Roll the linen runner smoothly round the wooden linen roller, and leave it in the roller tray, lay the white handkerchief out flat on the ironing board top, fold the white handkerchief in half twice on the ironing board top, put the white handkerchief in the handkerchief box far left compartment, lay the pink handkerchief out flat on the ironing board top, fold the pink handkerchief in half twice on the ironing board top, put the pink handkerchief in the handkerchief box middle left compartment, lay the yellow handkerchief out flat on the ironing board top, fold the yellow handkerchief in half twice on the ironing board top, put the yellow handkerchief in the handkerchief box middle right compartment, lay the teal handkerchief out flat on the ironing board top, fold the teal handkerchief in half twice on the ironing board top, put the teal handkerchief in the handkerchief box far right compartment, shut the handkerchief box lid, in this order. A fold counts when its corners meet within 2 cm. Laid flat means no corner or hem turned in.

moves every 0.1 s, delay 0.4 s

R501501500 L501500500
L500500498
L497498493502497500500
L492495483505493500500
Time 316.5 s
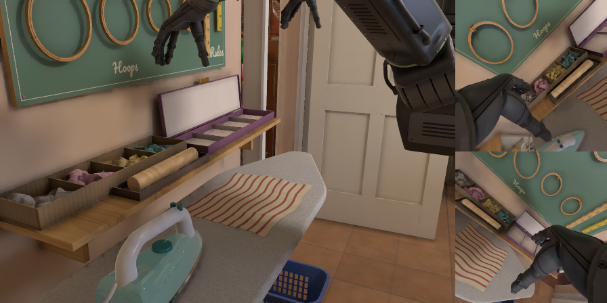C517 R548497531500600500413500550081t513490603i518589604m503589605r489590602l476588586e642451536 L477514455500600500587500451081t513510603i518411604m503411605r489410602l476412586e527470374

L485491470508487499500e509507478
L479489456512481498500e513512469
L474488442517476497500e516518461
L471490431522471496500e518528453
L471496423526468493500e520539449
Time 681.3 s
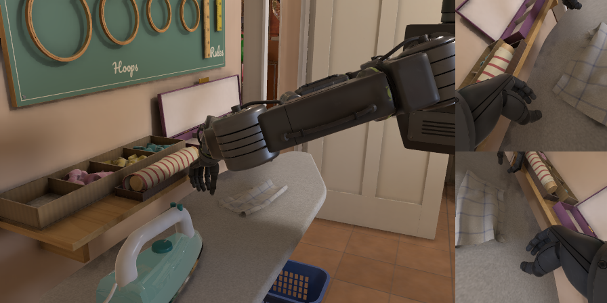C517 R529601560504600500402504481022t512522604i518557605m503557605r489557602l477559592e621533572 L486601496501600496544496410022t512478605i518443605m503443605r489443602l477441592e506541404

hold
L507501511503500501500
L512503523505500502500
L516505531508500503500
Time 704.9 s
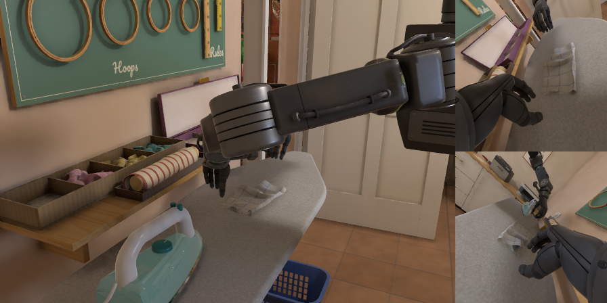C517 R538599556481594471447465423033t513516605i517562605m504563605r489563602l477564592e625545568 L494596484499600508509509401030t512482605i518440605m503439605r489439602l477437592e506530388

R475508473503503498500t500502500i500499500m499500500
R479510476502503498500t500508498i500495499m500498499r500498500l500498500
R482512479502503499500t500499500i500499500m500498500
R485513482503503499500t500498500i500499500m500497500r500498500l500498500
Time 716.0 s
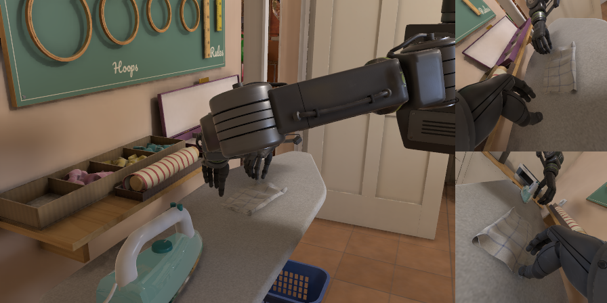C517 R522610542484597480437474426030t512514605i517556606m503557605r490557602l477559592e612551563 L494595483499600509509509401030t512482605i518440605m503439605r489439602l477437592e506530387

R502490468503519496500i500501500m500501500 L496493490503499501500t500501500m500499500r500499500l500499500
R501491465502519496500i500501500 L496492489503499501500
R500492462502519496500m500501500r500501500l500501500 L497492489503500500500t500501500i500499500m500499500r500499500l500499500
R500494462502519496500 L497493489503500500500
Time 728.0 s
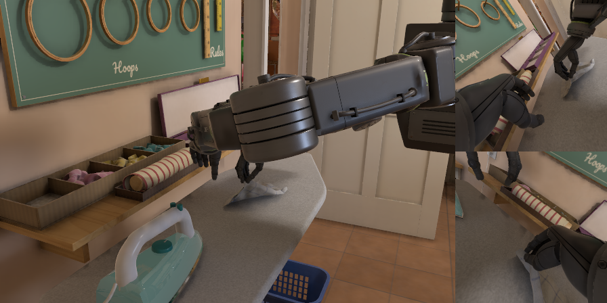C517 R511597502477595481405482524000t515538602i518550606m503549605r490544602l476545592e603562552 L489578471504595530525528407039t513487605i517435605m503435605r489434602l477433592e513525368

R503481516491499503500 L500504506507493486500
R503481516491500503500 L500503507506493486500
R503481516491500504500 L500504508506493486500
R503481516490501504500i498488495 L501504508506492486500
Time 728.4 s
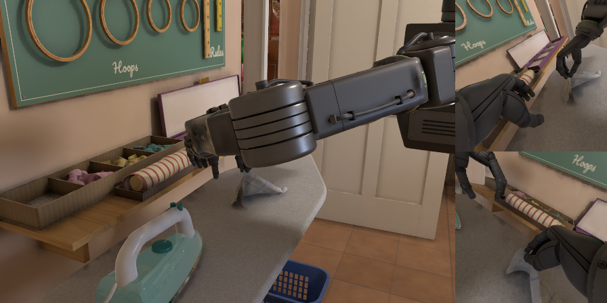C517 R511591507474592470405481525000t515538602i518550606m503549605r490544602l476545592e607559556 L489578473515592537537529412037t513486605i517436605m503436605r489435602l477433592e513527369

R503481515490501504500 L502504508506492486500
R504481515490501503500 L503504509507492486500
R504480515491501503500 L503504510507493486500
R504480515491501503500 L504505511507493486500
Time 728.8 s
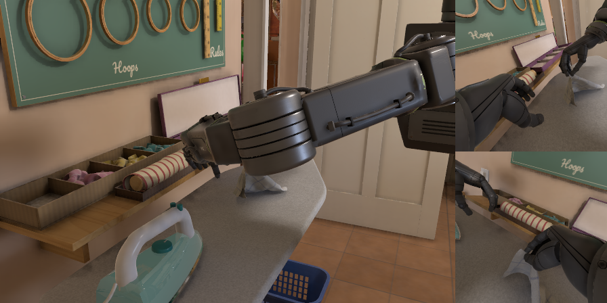C517 R511585511471588462405481526000t515538602i518550606m503549605r490544602l476545592e612555560 L489579476526586544547529417036t513485605i518437605m503436605r489436602l477434592e513530370

R503479515491501504500e512486510 L503505511506493487500
R504480515490501504500 L504507510506492486500
R504480514491501504500 L505507510506493487500
R504486510493501502500 L504505507505495490500
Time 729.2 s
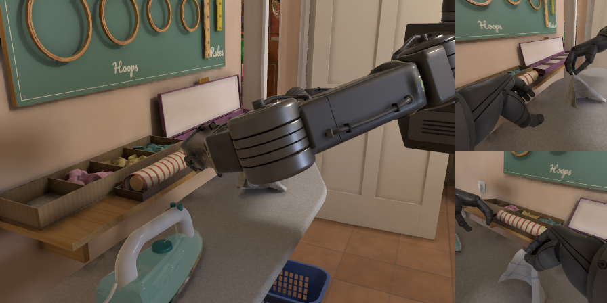C517 R512579516468582453406480529000t514538602i516550605m503549605r490544602l476545592e616552563 L489580479534578552558526423036t513485605i518437605m503436605r489436602l477434592e513533371

hold
hold
R501499500 L501501500
L501501500500499500500
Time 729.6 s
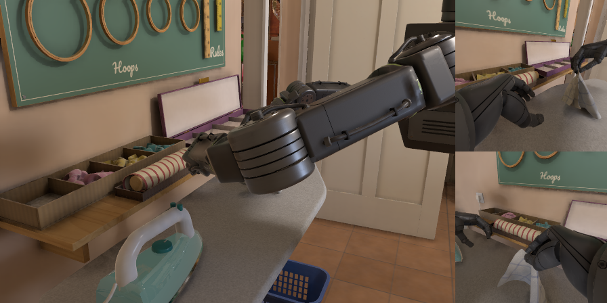C517 R513572520464576446408480532000t514538602i516550605m503549605r490544602l476545592e620548566 L490581482541569560567522429036t513485605i518437605m503436605r489436602l477434592e513537373

hold
hold
hold
hold
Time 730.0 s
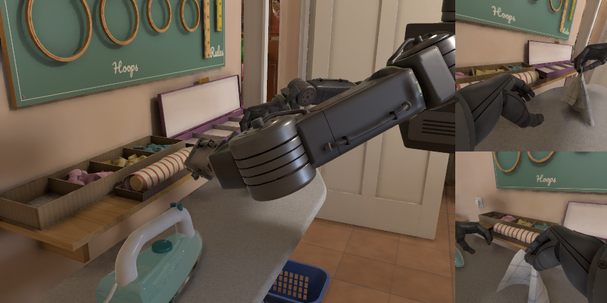C517 R513570521463574443408480534000t514538602i516550605m503549605r490544602l476545592e621547567 L491582483543565563570520431036t513485605i518437605m503436605r489436602l477434592e514539373

hold
hold
hold
hold
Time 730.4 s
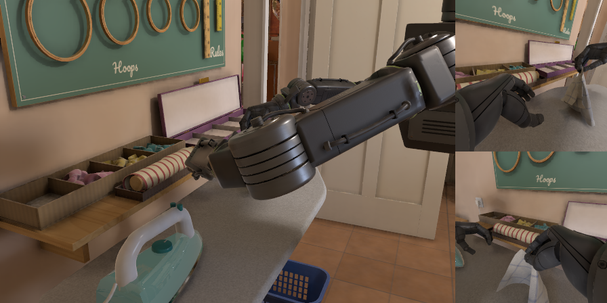C517 R513570521463574443408480534000t514538602i516550605m503549605r490544602l476545592e621547567 L491582483542565563570520432036t513485605i518437605m503436605r489436602l477434592e514539373

hold
L510501503502496497500t500502500i500498500m500498500r500498500l500498500
L518501507503492493500t500503500i500497500m500497500r500497500l500497500
L526501511505488489500t500504500i500495500m500495500r500496500l500496500
L528501513506486488500t500502500i500498500m500498500r500498500l500498500
L527502513506485487500t500504500i500496500m500496500r500496500l500496500e485472521
L524503513506485488500t500502500i500498500m500498500r500498500l500498500e489484520
L523505513505485488500t500506500i500495500m500495500r500495500l500496500
L522505514505485488500t500502500i500498500m500498500r500498500l500499500
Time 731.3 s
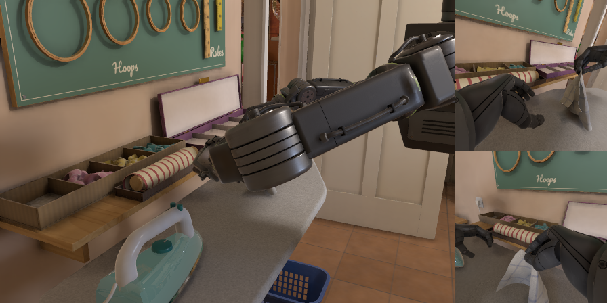C517 R513570521463574443408480534000t514538602i516550605m503549605r490544602l476545592e621547567 L495582485542562567575518437041t513488605i518434605m503434605r489433602l477431592e512534374

L522506516505486488500t500506500i500495500m500495500r500494500l500498500
L521507517505486487500t500502500i500498500m500498500r500498500l500498500
L520507517505486487500t500506500i500494500m500494500r500494500l500495498
L517506517505486488500t500502500i500498500m500498500r500498500l500497499
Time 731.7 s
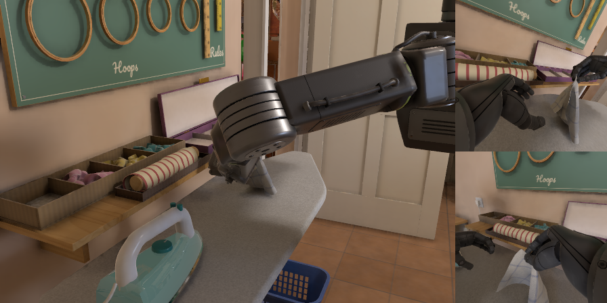C517 R513570521463574443408480534000t514538602i516550605m503549605r490544602l476545592e621547567 L502582490538551577586511451048t513491605i518430605m503430605r489430603l477427592e508528381

L515506519504489491500t500503500i500497500m500497500r500497500l499496499
L512505522l499497499
L511506524
L511507525
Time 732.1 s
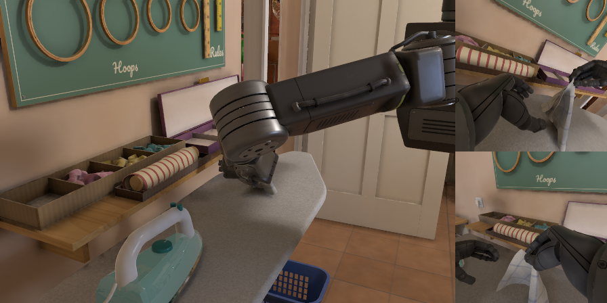C517 R513570521463574443408480534000t514538602i516550605m503549605r490544602l476545592e621547567 L508584496532542585594501465057t513496605i518426605m503426605r489425603l477425592e506530387

L510508524
L508507524i500501500r500501500
L505506520m500501500e499505524
L503505516e499503519
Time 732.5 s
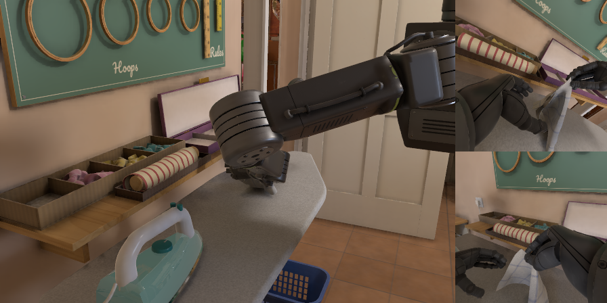C517 R513570522463574443408480534000t514538602i516550605m503549605r490544602l476545592e621547567 L512585503527537589596494474063t513498605i518423605m503423605r489422603l477422590e506535397

Le500501512
L501501505
hold
Lt500498500i500503500m500503500r500502500l500503501
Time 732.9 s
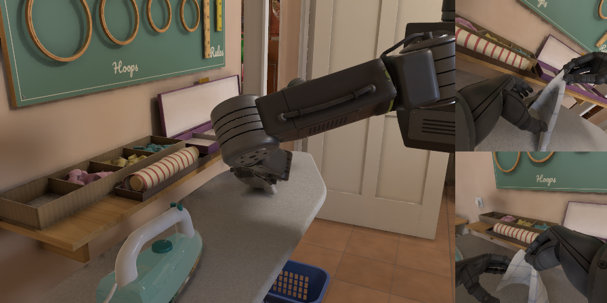C517 R513570522463574443408480534000t514538602i516550605m503549605r490544602l476545592e621547567 L514587510527537589596494474063t513498605i518423605m503423605r489423603l477421590e506537402

L500501499t500496500i500504500m500504500r500504500l500504501
hold
Lt500498500m500501500
Lt500491500i500506500m500503500
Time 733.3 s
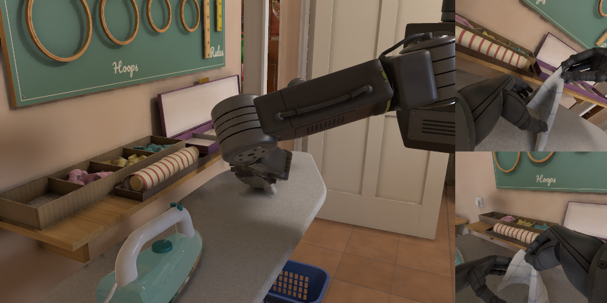C517 R513570522463574443408480534000t514538602i516550605m503549605r490544602l476545592e621547567 L515588512527537589596494474062t513499605i518424605m503424605r489423603l477421590e506537405

Lt500498500i500502500m500501500
Lt500492500i500505500m500503500r500505500l500505500
Lt500499500i500502500r500502500l500503500
L501501500t500495500i500503500r500506500l500507500
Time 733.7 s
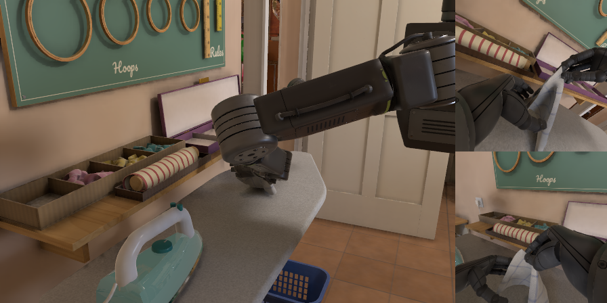C517 R513570522463574443408480534000t514538602i516550605m503549605r490544602l476545592e621547567 L514588512526537589596494474055t513495605i518427605m503427605r489427603l477425591e506538405

Lt501487498i500507499m500505499r500507500l500506500
Lt500499500i500503500m500503500r500502499l500503500
Lt500499500i500502500m500505500r500503499l500502500
Lt500499500i500501500m500501500r500505500l500504500
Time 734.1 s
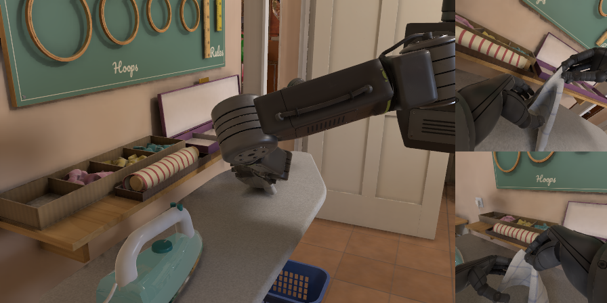C517 R513570522463574443408480534000t514538602i516550605m503549605r490544602l476545592e621547567 L514588512526537589596494474045t513489605i518432605m503430606r489430603l477429592e506538405

Lt500489498i500505499m500502499
Lt500497500i500504500m500504500r500503500l500504500
Lr500502500
Lt500500501i500503501m500506501r500504500l500504500
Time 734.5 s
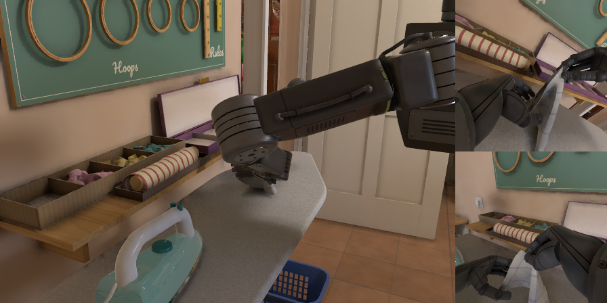C517 R513570522463574443408480534000t514538602i516550605m503549605r490544602l476545592e621547567 L515588512526537589596494474036t513484605i518436605m503434605r489435602l477434592e506538406

Lt500497500i500504500m500505500r500505500l500505500
L501501499i500505500m500507500r500505500l500505500
Lt500496500i500505500m500506500r500505500l500505500
L501502500i500504500m500505500r500505500l500505500
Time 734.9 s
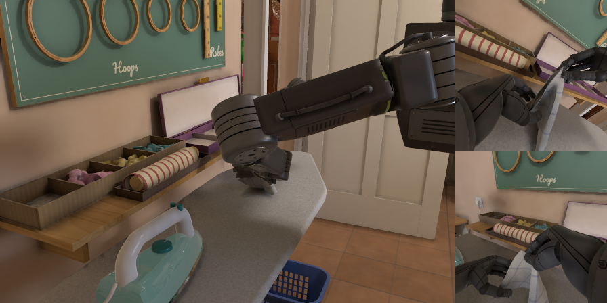C517 R513570522463574443408480534000t514538602i516550605m503549605r490544602l476545592e621547567 L515588512526537589596494474028t513480604i518440605m503438605r489440602l477439592e506538406

Lt500497500i500505500m500505500r500504500
Li500502500m500501500r500503500
Lt500492498i500505499m500503499r500505500l500505500
Lt501483494i499508497m500505498r500505500l500505500
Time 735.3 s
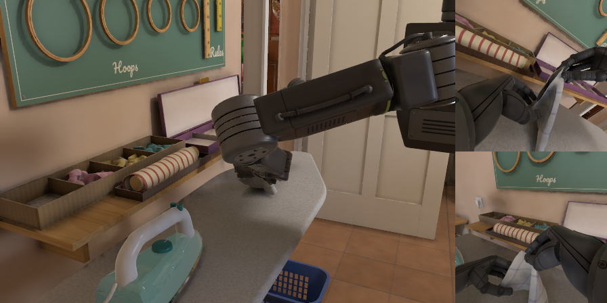C517 R513570522463574443408480534000t514538602i516550605m503549605r490544602l476545592e621547567 L515588512526537589596494474017t513476604i518446605m503446606r489446602l477445592e506538406

Lt502479492i499511496m501507497
Lr500503500l500502500
Lt502489495m500503499l500502500
Lt501492497i500507498r500502500
